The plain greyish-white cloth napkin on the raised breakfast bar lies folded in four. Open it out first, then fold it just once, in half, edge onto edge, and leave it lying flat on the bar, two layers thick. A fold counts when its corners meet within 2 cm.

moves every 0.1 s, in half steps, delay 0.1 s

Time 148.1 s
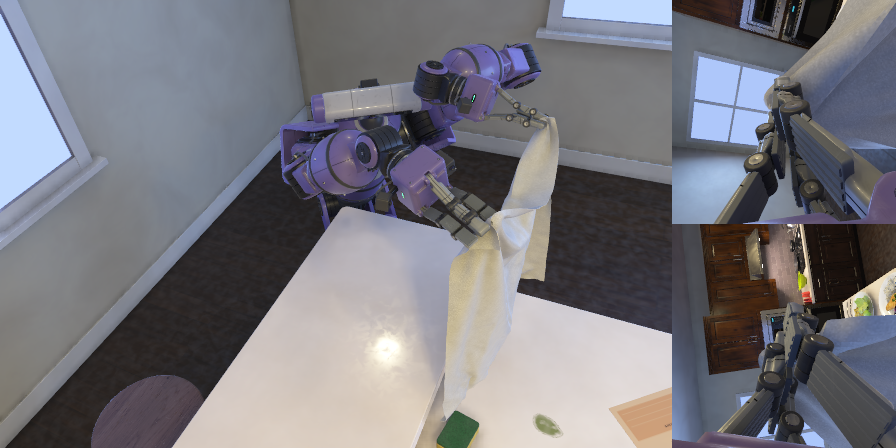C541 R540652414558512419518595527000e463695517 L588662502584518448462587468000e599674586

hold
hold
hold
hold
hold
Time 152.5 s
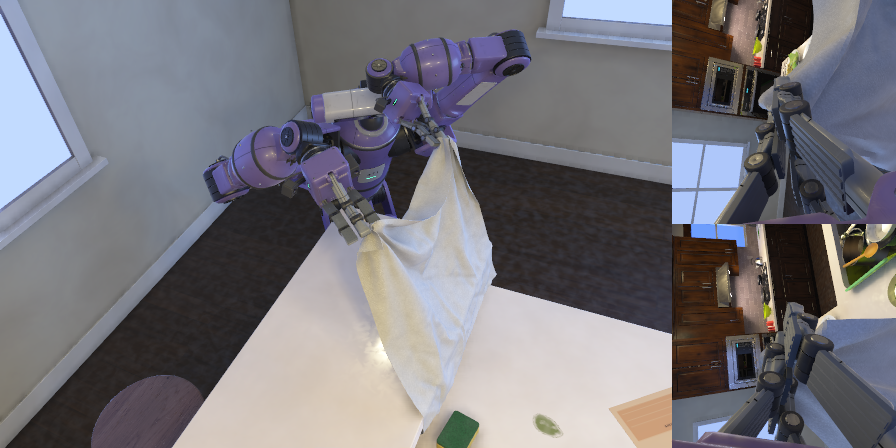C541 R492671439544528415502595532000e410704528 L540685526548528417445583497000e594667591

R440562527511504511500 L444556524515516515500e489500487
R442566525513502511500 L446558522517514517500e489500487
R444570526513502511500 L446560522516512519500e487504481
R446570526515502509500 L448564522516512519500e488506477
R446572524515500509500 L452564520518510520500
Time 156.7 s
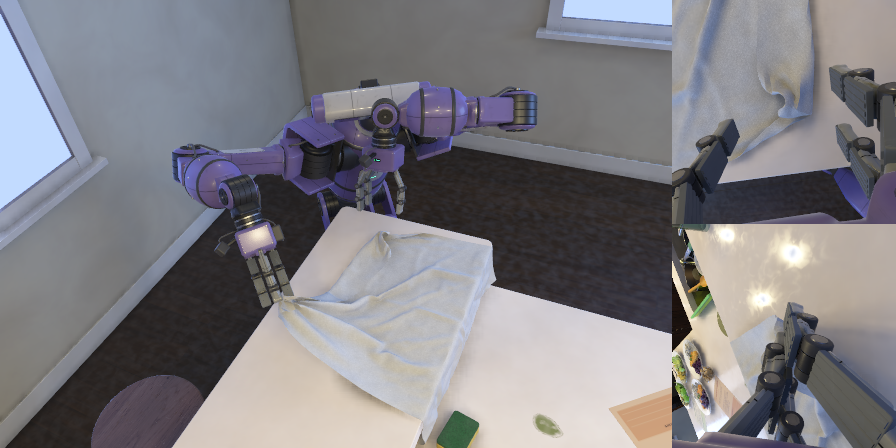C541 R441736459526577441477564574000e379712562 L506743541491594467410506543089e596693564

R470554504519496512500
R471554506519496512500
R469554506519496514500
R474552504519494514500
R478550502519492512500
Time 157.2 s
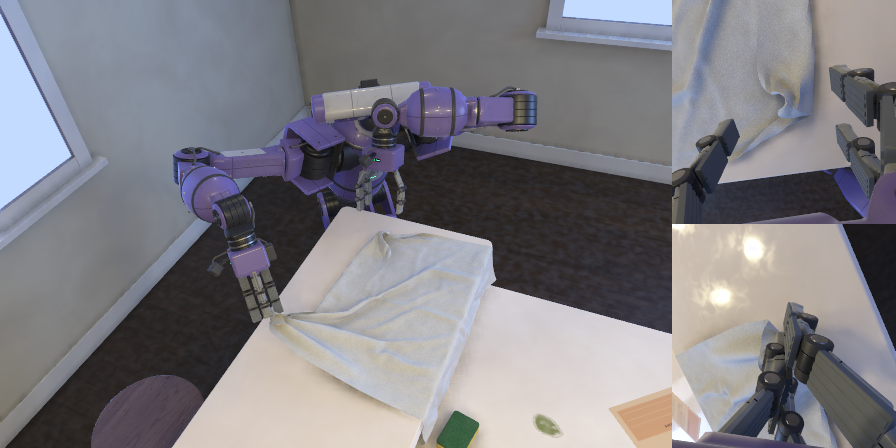C541 R433751460519588457468547582000e380713559 L506743541491594467410506543089e596693564

R480546500521492512500
R480544498521494514500
R482544499521494514500
R484542501521492512500
R486538501517492511500e518504471
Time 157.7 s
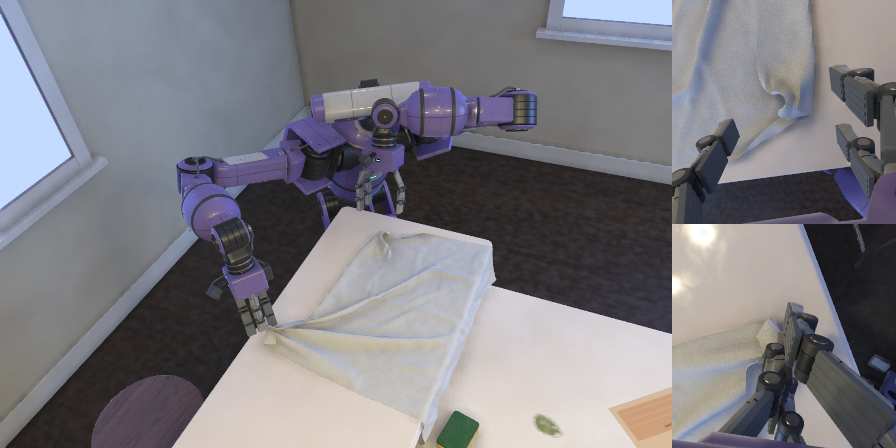C541 R427763460511597476458526587000e383715551 L506743541491594467410506543089e596693563

R486530499513494509500
R492518499509496507500
R494514502508498505500
R498508500
hold
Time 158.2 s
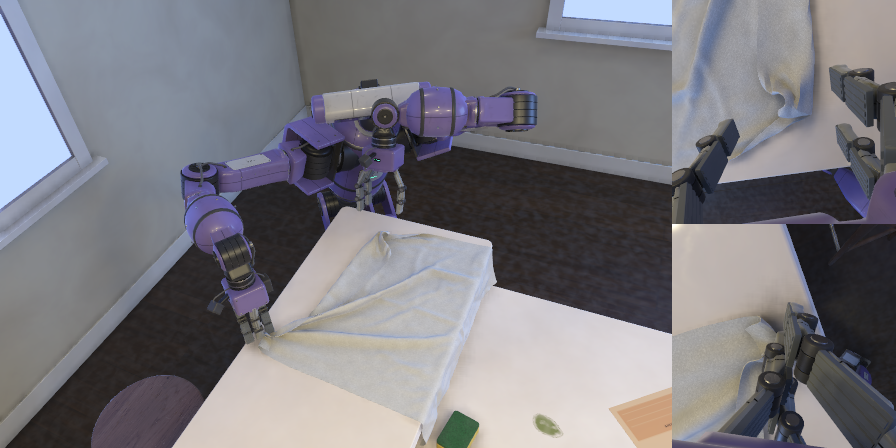C541 R425770460506599487453514587000e387717545 L506743541491594467410506543089e596694563

R500500500500500502500
hold
hold
hold
hold
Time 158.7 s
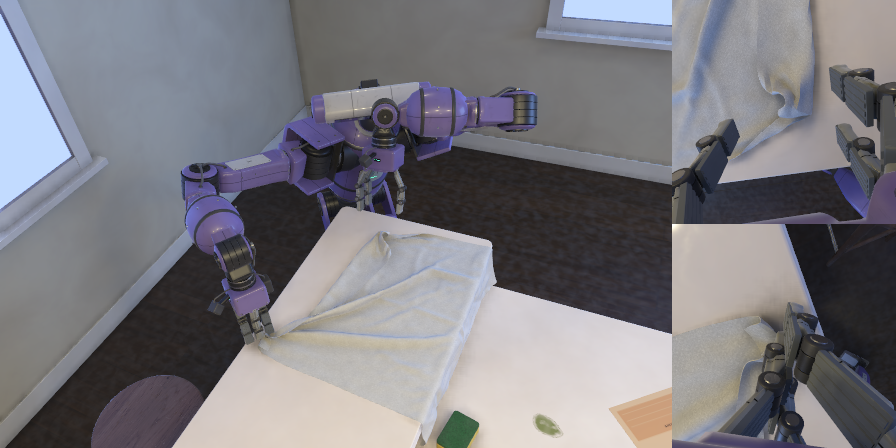C541 R425770460505599487452514587000e387717545 L506743541491594467410506543089e596694563

L502512494508496499460
L503524486516492497460
L502534480524490496460
L502540478529490494500
L501544482527490494460
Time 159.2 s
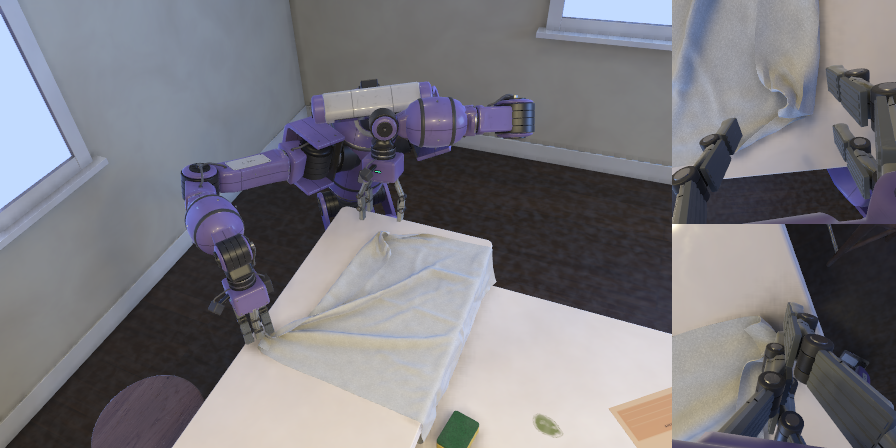C541 R425770460505599487452514587000e387717545 L506749538495598481408503539078e594697560

L501546486520490496472
L499546490514492497500
L498546494512496497500e487520483
L498542496510498499500
L498538498506498498500
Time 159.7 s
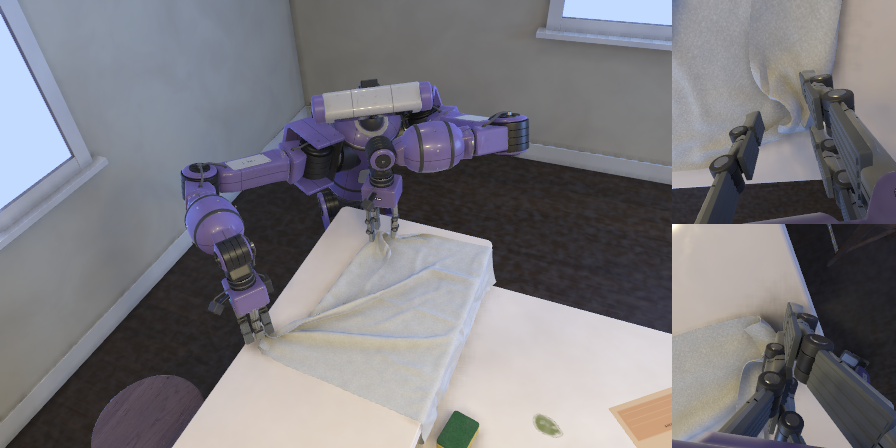C541 R425770460505599487452514587000e387717545 L506761535499600498405500533041e589704554

L500532500502498498500
L500526500
L500518500500500500500
L500510500
hold
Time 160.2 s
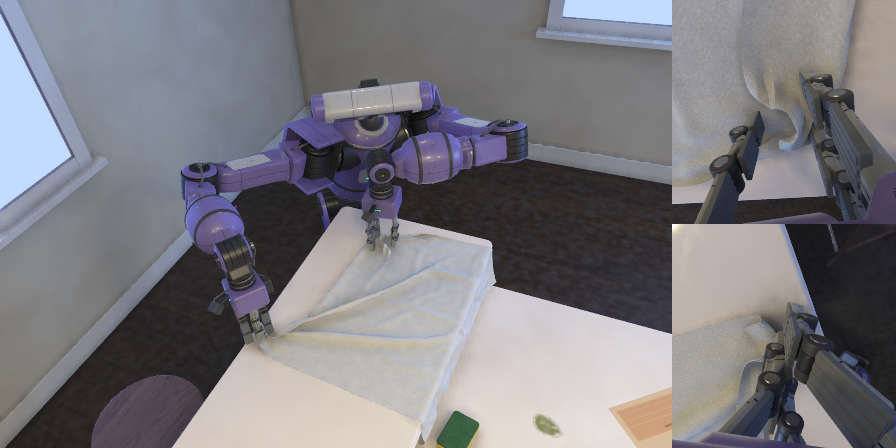C541 R425770460505599487452514587000e387717545 L506769535500600500405500532041e589708551

hold
hold
L498502504500500500460
L498504506
L496504504
L494504504
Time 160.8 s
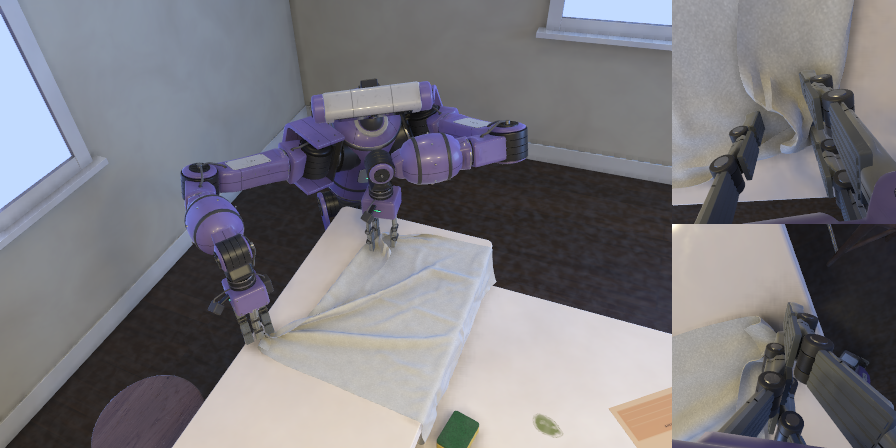C541 R425770460505599487452514587000e387716545 L506769535500600500405500532041e589708551

L494504504
L496502502
L496502502
L496504502
L496506502
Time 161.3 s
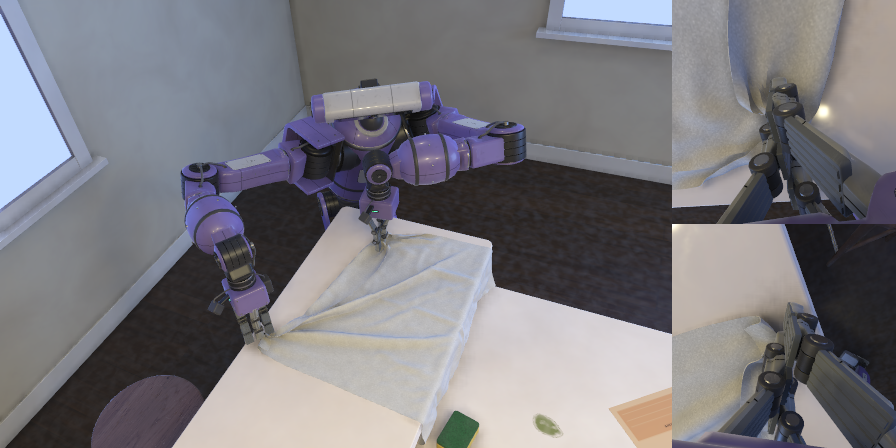C541 R425770460505599487452514587000e387716545 L504770536500600500405500532000e587709550

L496506502
L496504502
L496502502
hold
hold
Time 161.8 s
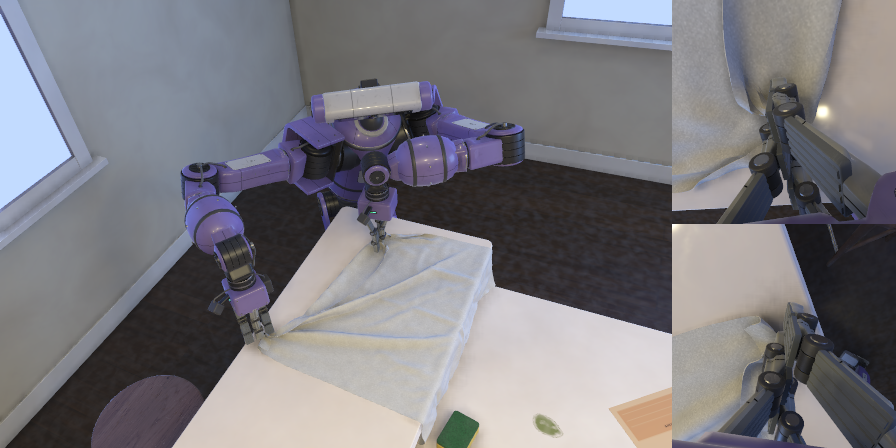C541 R425770460505599487452514587000e387716545 L503771537500600500405500532000e586709550

hold
L498490504
L493476507500502500500
L489468511500504500500
L487466517500504500500
L482470523500506500500
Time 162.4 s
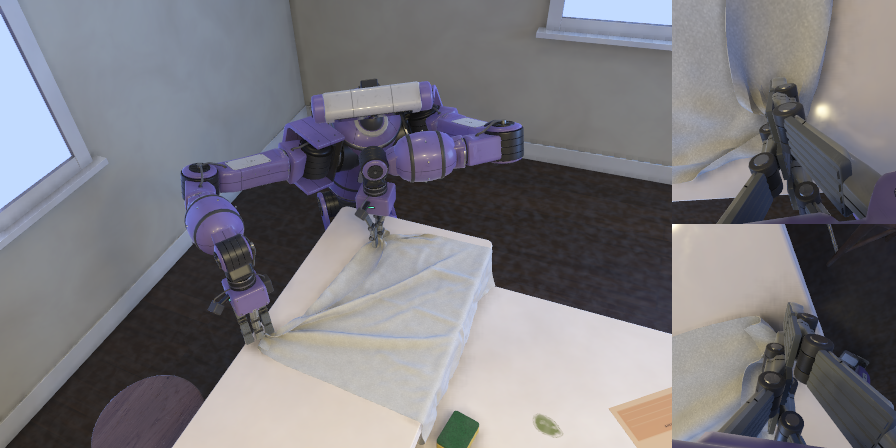C541 R425770460505599487452514587000e387716545 L502767538500600500406500533000e585707550

L476476528500506500500
L471484536500506500500
L467492541502506500500e474482496
L464500543502506500500
L467504541500506500500
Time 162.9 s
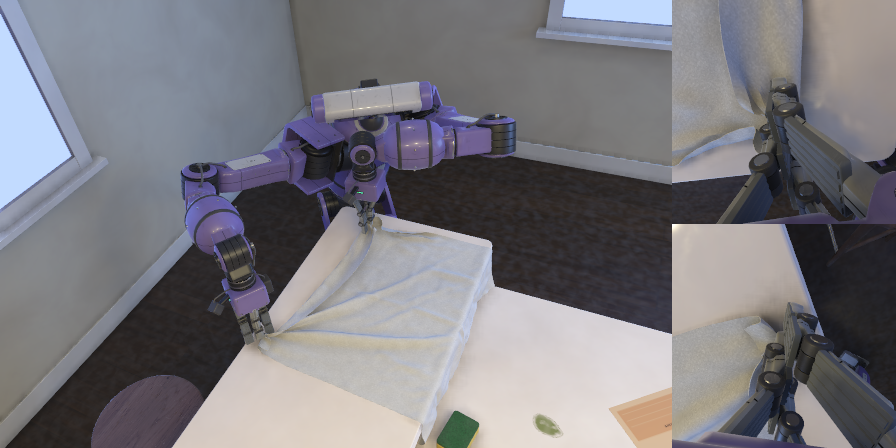C541 R425770460505599487452514587000e387717545 L495761547500600500408500538000e579702550

L469508540500506500500
L471514536500506500500
L473520532502506502500
L477524530502508502500
L482524525500506500500
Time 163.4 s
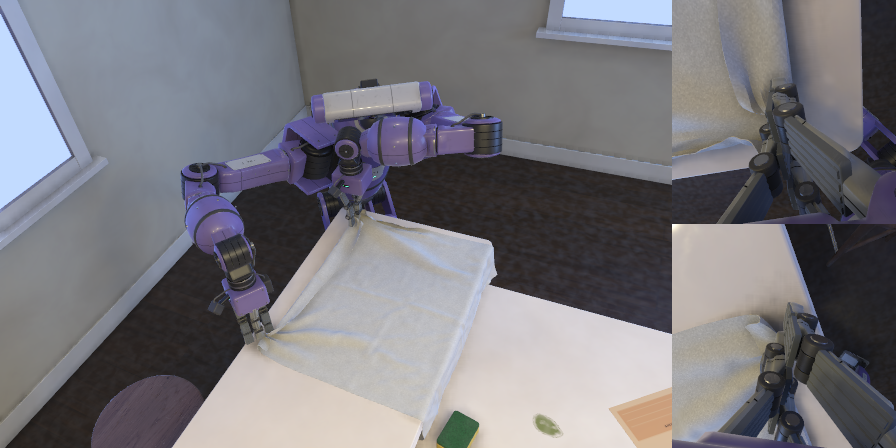C541 R425770460505599487452514587000e387717545 L487764557500600500410500543000e570700547

L484522521500506500500
L489516515
L495510510
R500500500 L498504504
hold
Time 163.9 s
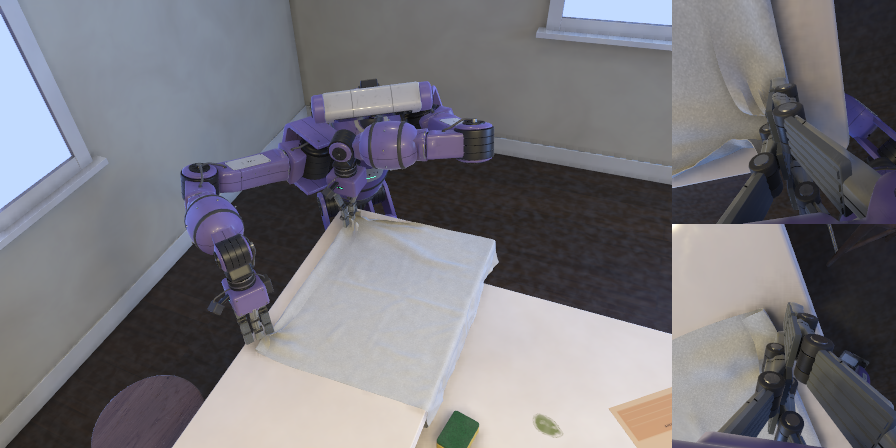C541 R425770460505599487452514587000e387717545 L483770562500600500412500547000e565702545

hold
hold
hold
hold
hold
